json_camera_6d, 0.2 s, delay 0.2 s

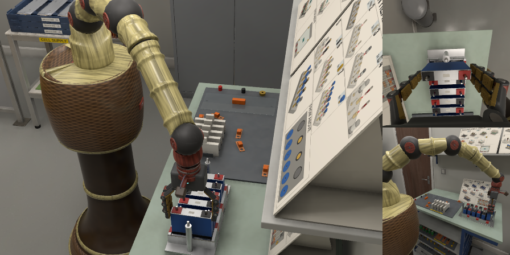R 1 252 1362, 4 80 60, -98 -10 20, 119. Base. Camera 1136, -4 -80 -59
{"arm": {"position": [0.001, 0.252, 1.362], "rotation": [-0.218, 0.589, -0.778, -0.975, -0.099, 0.199], "gripper": 0.119}, "base": [0.000, 0.000, 0.000]}

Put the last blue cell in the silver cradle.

{"arm": {"position": [0.001, 0.271, 1.376], "rotation": [-0.218, 0.588, -0.779, -0.975, -0.098, 0.200], "gripper": 0.109}, "base": [0.000, 0.000, 0.000]}
